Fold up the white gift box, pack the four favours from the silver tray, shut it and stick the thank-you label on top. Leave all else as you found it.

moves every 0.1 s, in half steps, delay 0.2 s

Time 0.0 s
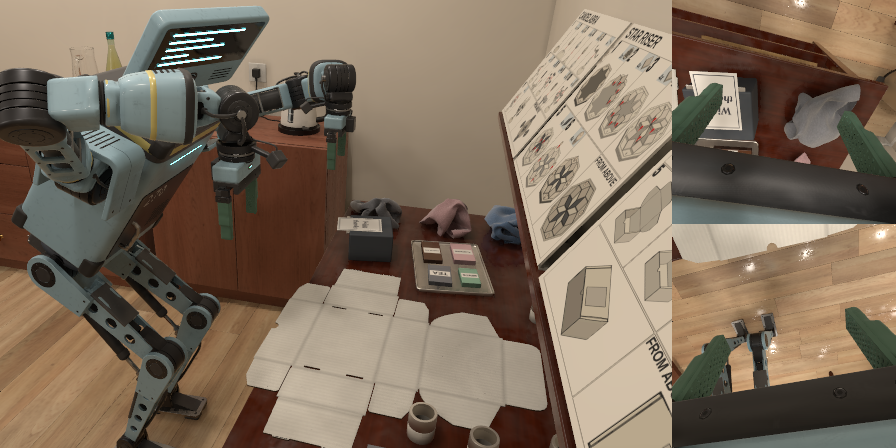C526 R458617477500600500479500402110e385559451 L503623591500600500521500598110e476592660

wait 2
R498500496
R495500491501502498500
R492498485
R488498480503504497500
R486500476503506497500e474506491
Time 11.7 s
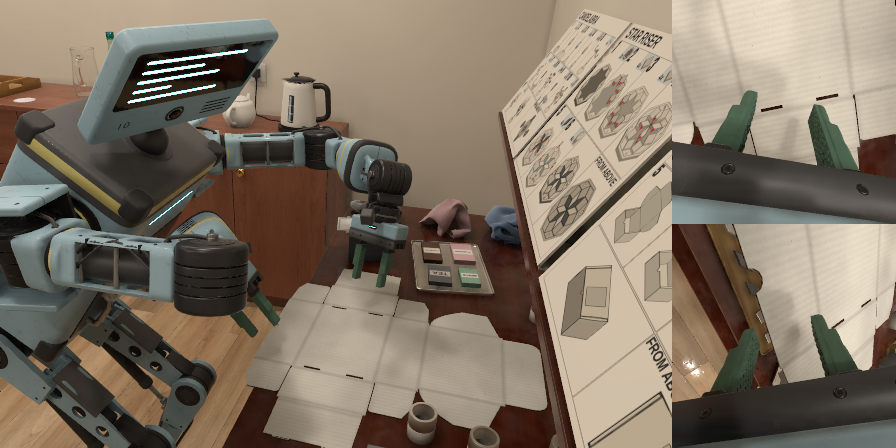C526 R471668465562577484574436481050e462601404 L521653486485594470420506560050e494608570

R508508496 L505524478494472508500
R508508496 L504524480496474507500
R507508498 L504526483498476506500
R506508499 L503528487496480505500
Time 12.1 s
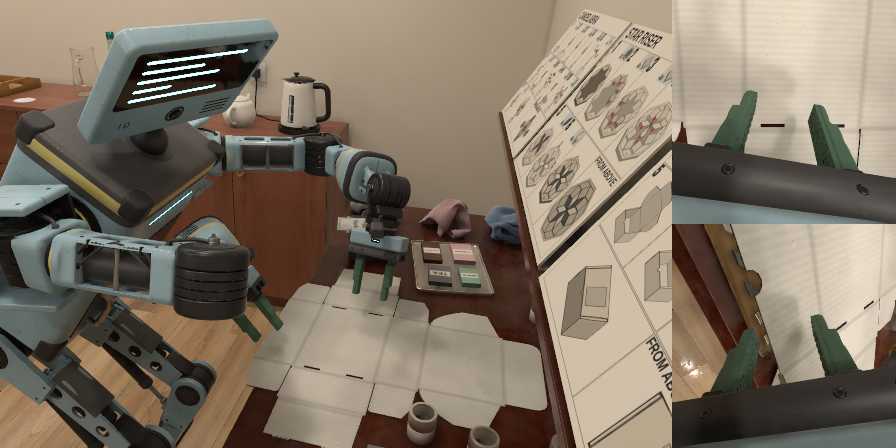C526 R472670464562577484574436481050e461602403 L522658482487592464410504543050e494612570

R506508499 L502528491496486505500
R506508499 L501530496499492502500
R504508498 L500532497500496500500
R504506498 L498530499
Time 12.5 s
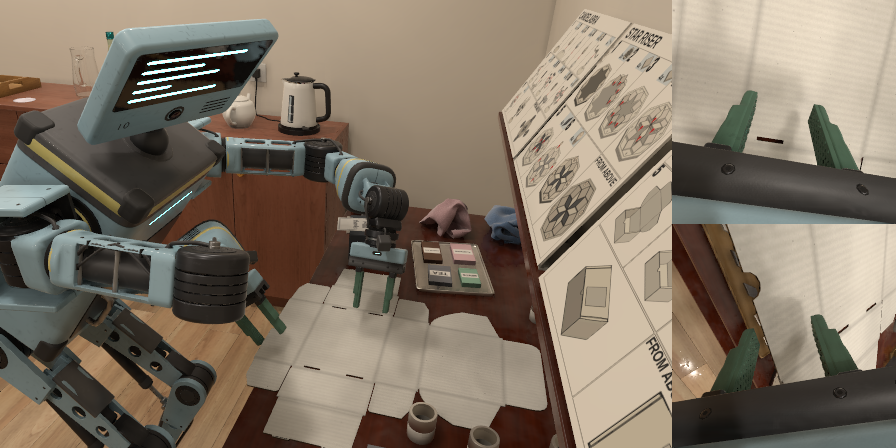C526 R474672464562577484574436481050e461603403 L523664478489591460403500526050e494615569

R506506499 L500524500
R506506499e500496500 L502520501
R504504498 L501516498
R504504498 L501510498
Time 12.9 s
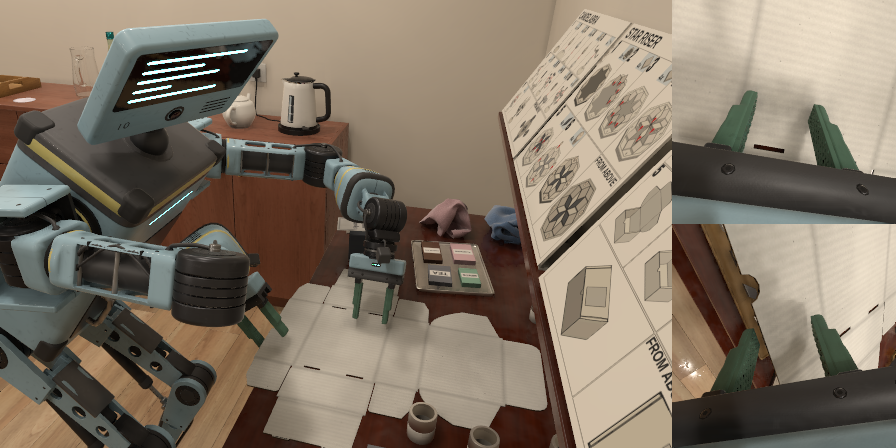C526 R475673464562577484574436481050e461604403 L523670478490591459403500524050e493618569

R503506500 L500508500
hold
hold
hold
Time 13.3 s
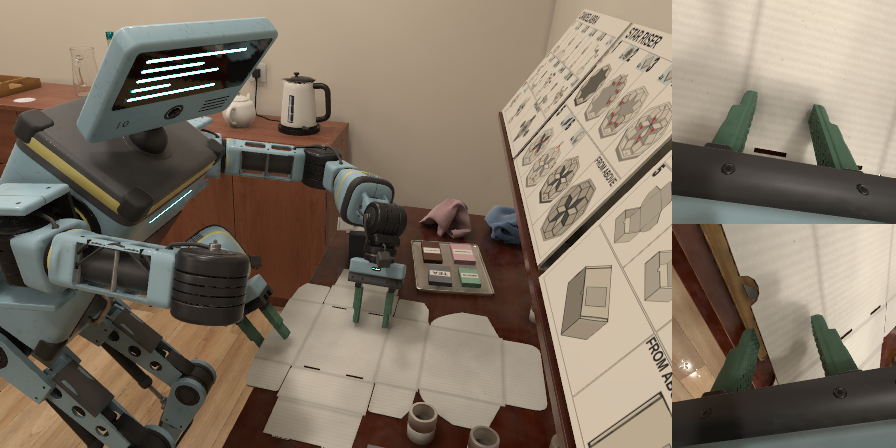C526 R476674463562577484574436481050e461604403 L523672478490591459403500524050e493619569

R504494498 L500508500
R507488498
R508484496
R505484497
R503482497
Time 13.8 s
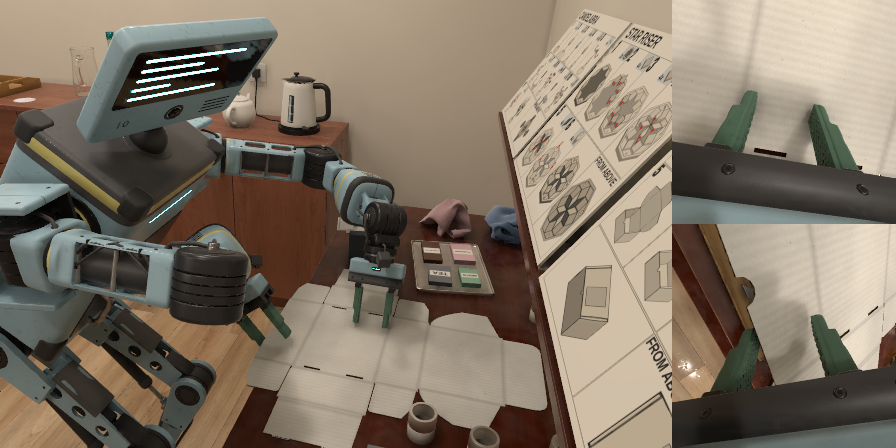C526 R476673463562577484574436481050e461603402 L523672478490591459403500524050e493619569

R503482497
R504480498
R506480499
R506480499
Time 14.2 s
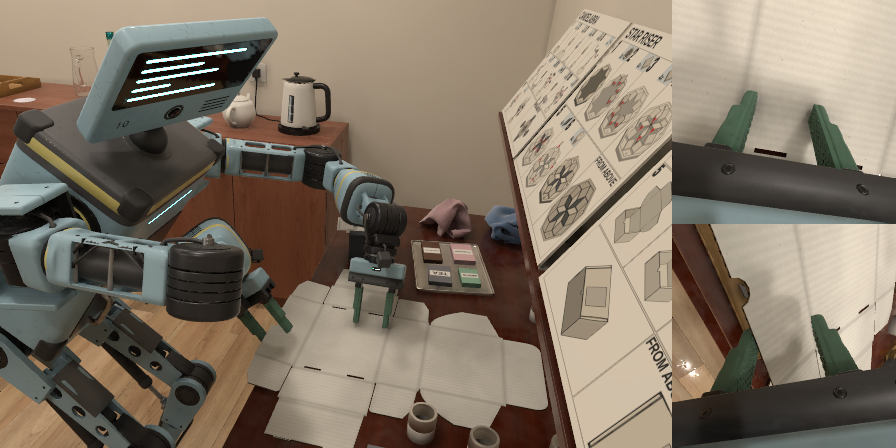C526 R477670463562577484574436481051e460601401 L523672478490591459403500524050e493619568

R508478499501500498500 L500510500
R511476499
R514474499
R517476498502500501500e489476491
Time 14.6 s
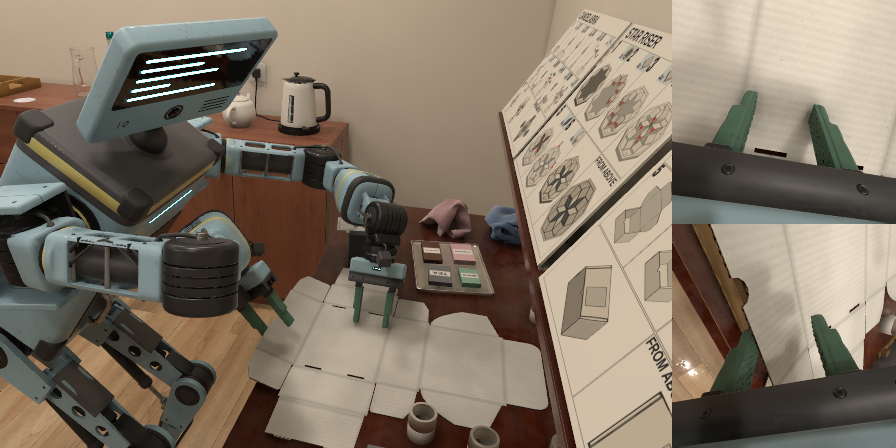C526 R477666462562577484574436481051e459598399 L523672478490591459403500524050e493619568

R518480497502500504500
R521482497504500508500
R524484496506500515500
R524486496506500518500
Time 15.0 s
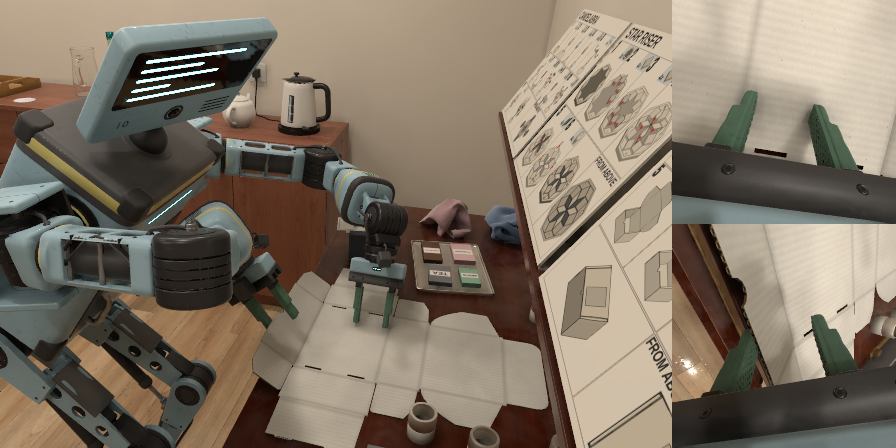C526 R480661462561578484576437481051e457594397 L523672477489591459403500524050e493619568

R523488498506500521500
R524490496506500521500
R527490496506500521500
R525492495506500521500
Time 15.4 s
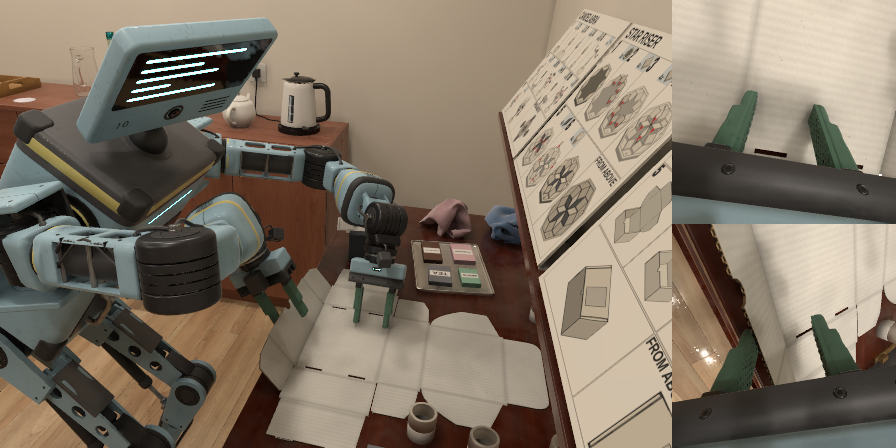C526 R484658461550586487583449479051e454592393 L523672477490591459403500524050e493619568

R524494496508500522500
R524498496506502521500
R525500495506502521500
R524502496506500521500
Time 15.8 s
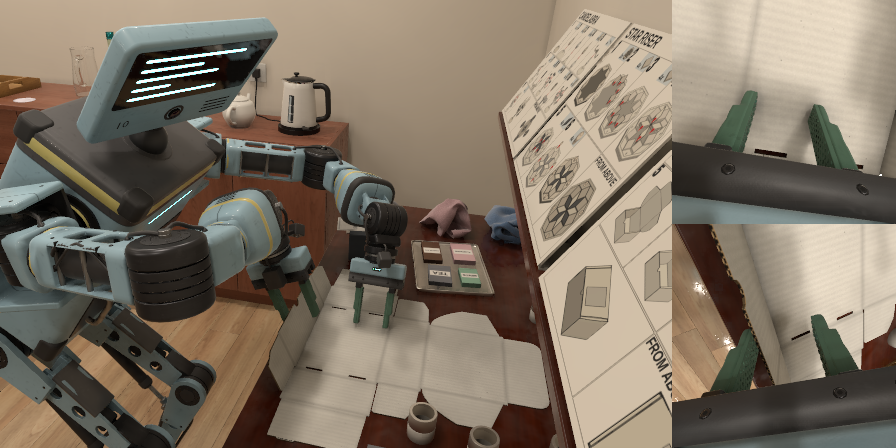C526 R489656460535593491590464477051e453593390 L523672477490591459403500524050e493619568

R524502494506500518500
R524504496504500517500
R523506498504500517500
R520508498506500515500
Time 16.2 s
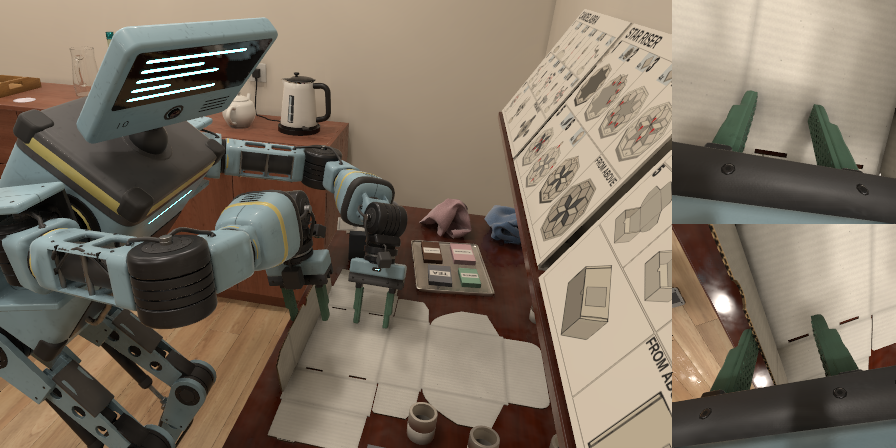C526 R493656459520598494595479476051e453595390 L523672477490591459403500524050e493619568

R517508496506500515500e506506508
R517510496504502514500
R515510494503502513500
R515510494501500508500
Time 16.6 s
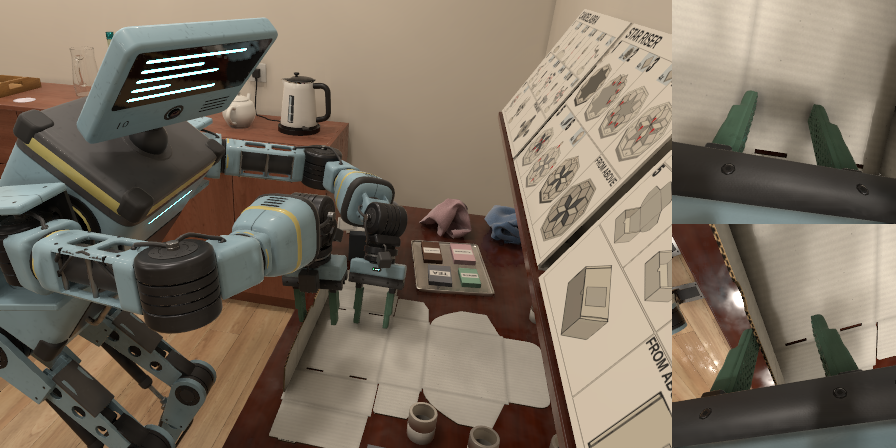C526 R497657458508600498597492476051e455597392 L523672477490591459403500524050e493619568

R514512493501500506500
R515512494
R515512494
R511508496500500500500
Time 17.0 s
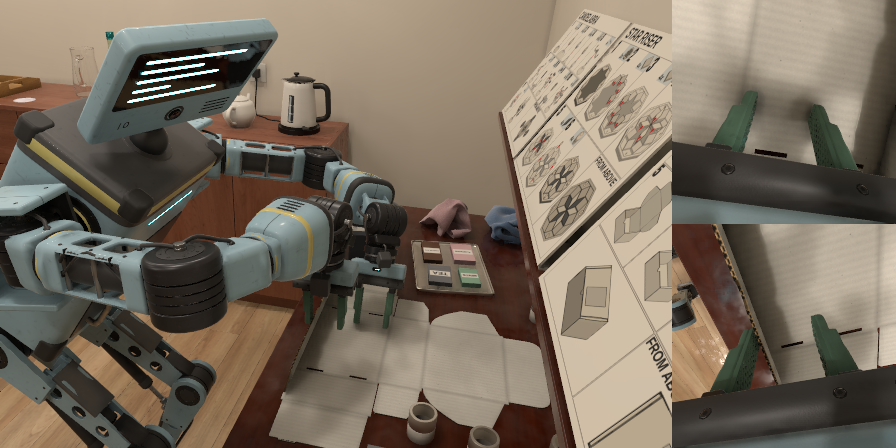C526 R499658457501600500597499475051e456598393 L523672477490591459403500524050e493620568

hold
hold
hold
R493504502
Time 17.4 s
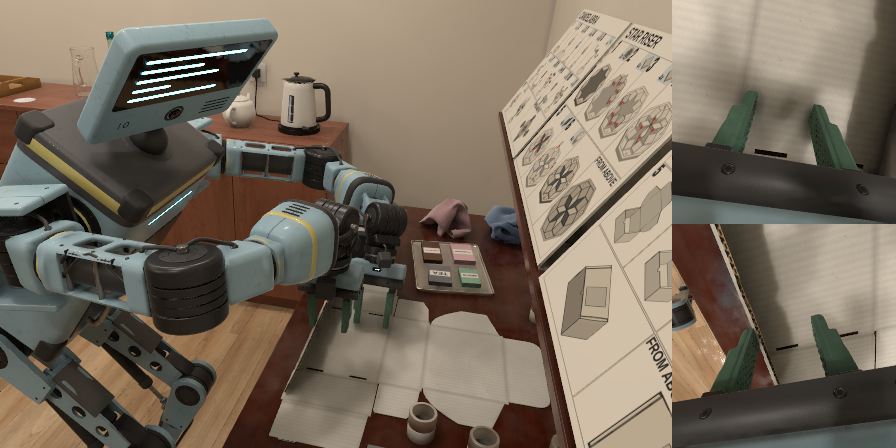C526 R501659457500600500597500475051e456599394 L523672477490591459403500524050e493620568

R485504506
R480502509
R477500509
R472500508
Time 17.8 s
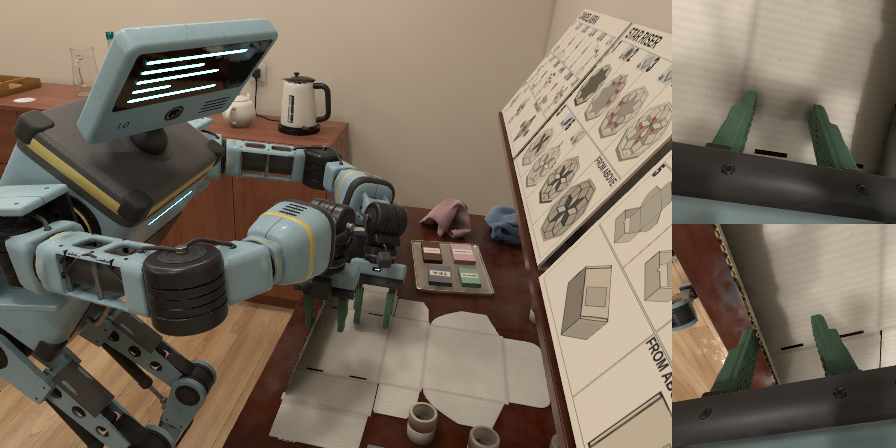C526 R499659457500600500597500475051e456599393 L523672477490591459403500524050e493620568

R470500508
R468500510e497490497
R470502508
R474504507
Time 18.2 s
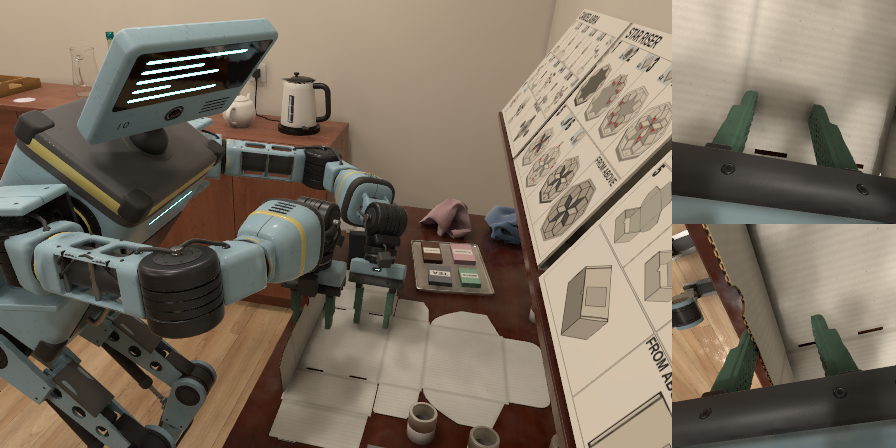C526 R493659459500600500597500475050e455599392 L523672477490591459403500524050e493620568

R481504505
R489504504
hold
hold
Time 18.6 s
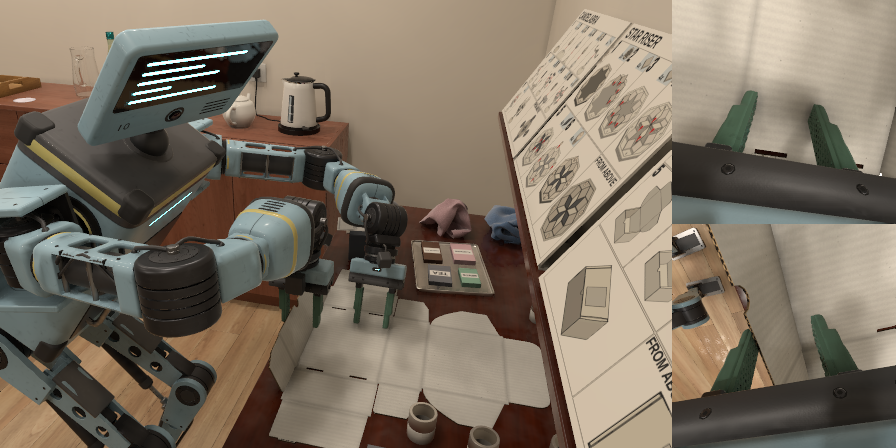C526 R487660461500600500597500475050e455598391 L523672477490591459403500524050e494620568

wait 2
R500500500500500500540
R500500500500500500540
R500500500500500500540
R501500498500500500538
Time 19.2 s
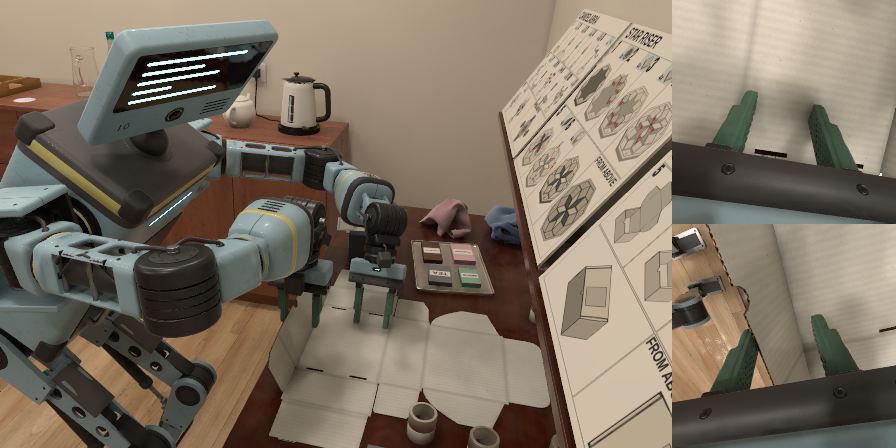C526 R487660461500600500597500475057e455598391 L523672477490591459403500524050e494620568

hold
hold
hold
hold
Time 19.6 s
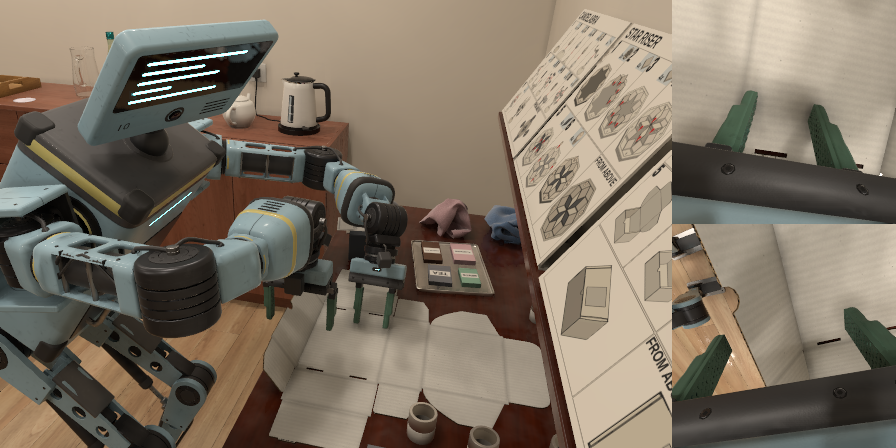C526 R487660461500600500597500475108e454598391 L523672477490591459403500524050e494620568

R494502498500498500460 L497510503503500500500
R487502494500498500460 L497510503506500499500
R486502491500496500460 L497512503508500499500
R493500489500496500460 L497512503510500498500
R501498490499498502461 L497512503510502498500
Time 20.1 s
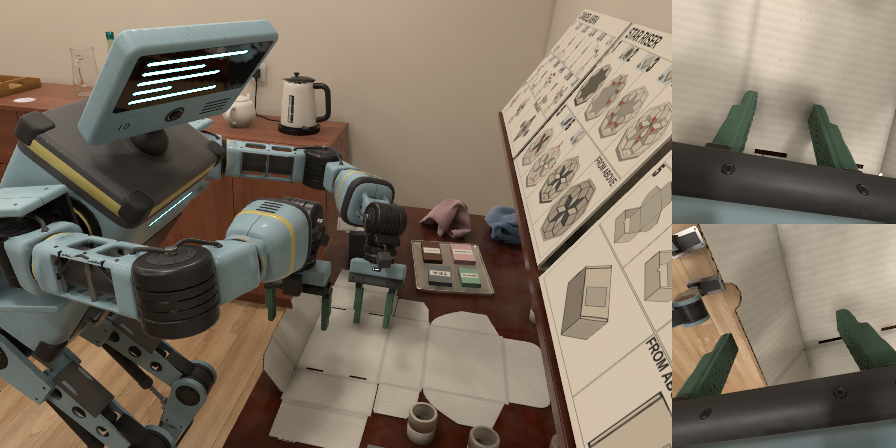C526 R486660460500600500597500476087e454598390 L523672477490591460403500524050e494619568

R508496491 L499514502510502501500e502490486
R517496489 L499514502508500499500
R523494488 L499514502508500499500
R526492488
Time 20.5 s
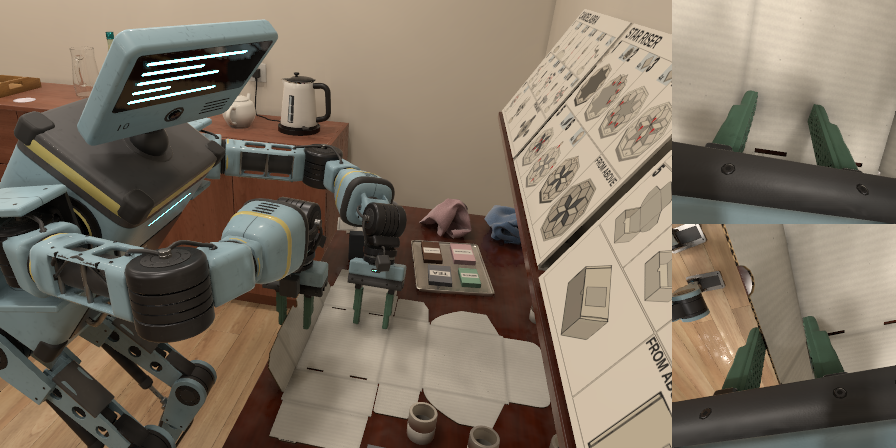C526 R485659458500600500598500478034e453598388 L523672477491593465403500525050e494617565

R527492489
R528494492
R531496494
R532500496
